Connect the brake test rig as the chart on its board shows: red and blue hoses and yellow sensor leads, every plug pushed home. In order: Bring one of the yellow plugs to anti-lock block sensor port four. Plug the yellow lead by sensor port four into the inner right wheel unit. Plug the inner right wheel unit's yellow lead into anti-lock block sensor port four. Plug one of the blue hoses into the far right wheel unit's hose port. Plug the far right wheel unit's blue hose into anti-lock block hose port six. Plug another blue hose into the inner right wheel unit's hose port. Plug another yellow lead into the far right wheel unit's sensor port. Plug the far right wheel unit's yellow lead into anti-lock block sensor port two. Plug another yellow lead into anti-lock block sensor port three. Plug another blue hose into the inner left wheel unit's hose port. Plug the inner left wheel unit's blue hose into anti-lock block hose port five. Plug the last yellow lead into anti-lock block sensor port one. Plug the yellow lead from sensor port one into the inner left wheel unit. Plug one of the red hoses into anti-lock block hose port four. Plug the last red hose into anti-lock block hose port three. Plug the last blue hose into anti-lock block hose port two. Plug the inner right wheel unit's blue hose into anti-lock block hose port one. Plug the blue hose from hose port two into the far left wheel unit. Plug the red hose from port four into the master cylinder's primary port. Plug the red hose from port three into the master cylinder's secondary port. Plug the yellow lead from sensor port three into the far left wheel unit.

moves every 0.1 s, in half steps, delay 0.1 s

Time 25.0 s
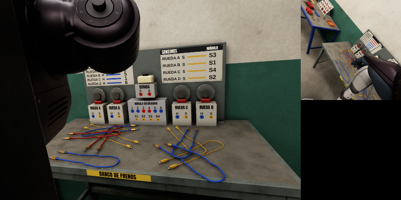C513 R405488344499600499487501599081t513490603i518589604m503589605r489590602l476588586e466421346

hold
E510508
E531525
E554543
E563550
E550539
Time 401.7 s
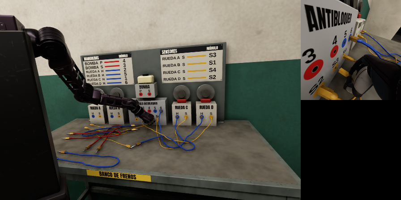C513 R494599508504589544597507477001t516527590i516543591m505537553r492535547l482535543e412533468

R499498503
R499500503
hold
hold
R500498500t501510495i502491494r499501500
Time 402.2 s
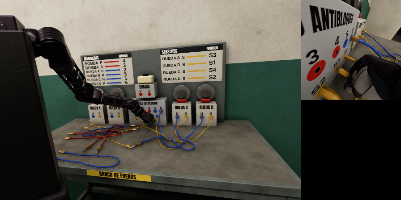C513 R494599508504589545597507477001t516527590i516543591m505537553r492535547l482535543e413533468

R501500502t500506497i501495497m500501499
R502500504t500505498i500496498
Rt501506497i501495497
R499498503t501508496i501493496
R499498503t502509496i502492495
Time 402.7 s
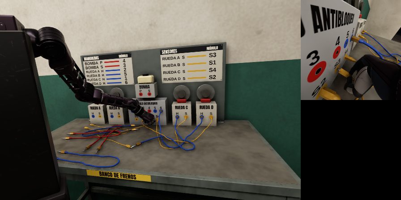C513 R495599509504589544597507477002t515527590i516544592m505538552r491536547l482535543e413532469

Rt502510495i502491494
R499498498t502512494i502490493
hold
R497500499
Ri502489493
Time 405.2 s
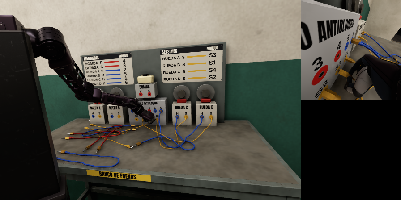C513 R494597509504590544597507477001t514527590i516544592m505538552r491536547l482535543e413532470

hold
hold
R501496508
R502494510
R500494511
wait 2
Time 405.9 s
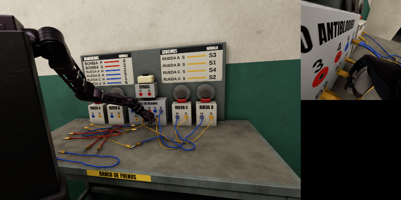C513 R495596510504590544597507477001t514527590i516544592m505538552r491536547l482535543e413531470

R499498509
hold
hold
R500498511
R500500515
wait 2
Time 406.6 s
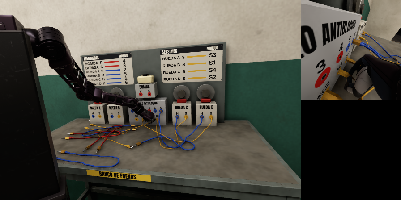C513 R495597511504590544597507477001t514527590i516544592m505538552r491536547l482535543e414531470

hold
hold
hold
R500496511
hold
R501496513
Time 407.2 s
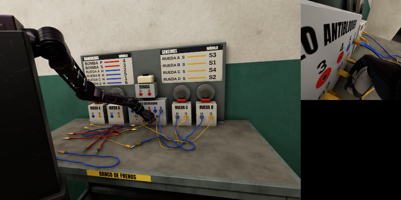C513 R495597511504590544597507476001t514527590i516544592m505538552r491536547l482535543e414531470

hold
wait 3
R499498507
R499498503
R497498497
R495498493
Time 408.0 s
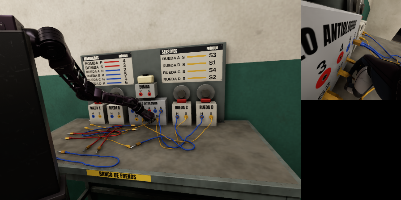C513 R495596511504589544597507477001t514527590i516544592m505538552r491536547l482535543e414531470

R494500490
R496498489t503511495i503488492
R496498489t502512494i503487491
Rt502514493i503486490
Rt501516492i503485489
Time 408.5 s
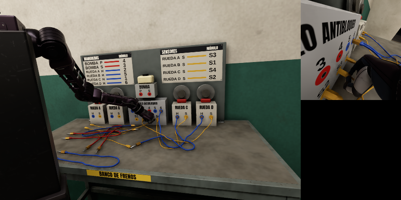C513 R494597510504589544597507477001t517527591i516544592m506538552r491536547l482535543e412532470

R498498490
hold
Ri503485488
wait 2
R500498496
R502498499
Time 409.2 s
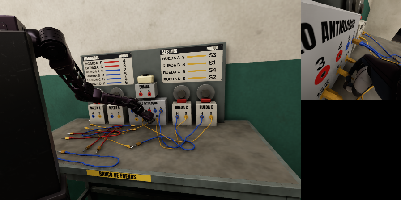C513 R494597510504589544597507477001t517527591i516544593m505538552r491536547l482535543e412532469

R502496504
R503496507t500513492i503486489
R502498510t501511494i503488491
R503498512t501513493i503486489
Rt502515492i503486488
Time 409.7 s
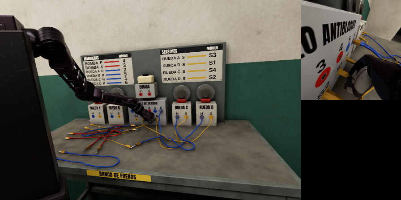C513 R495597510504590544597507477001t515527591i516544593m506538552r491536547l482535543e413531470

Rt503516492i504485488
hold
hold
R499498509
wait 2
R498498505
R498498501
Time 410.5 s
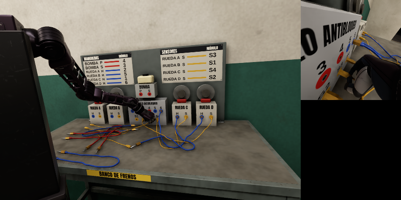C513 R495596511504589544597507477001t514527591i516544592m506538552r491536547l482535543e414531470

R497498499
R497498497
hold
hold
Rt502511494i503489491
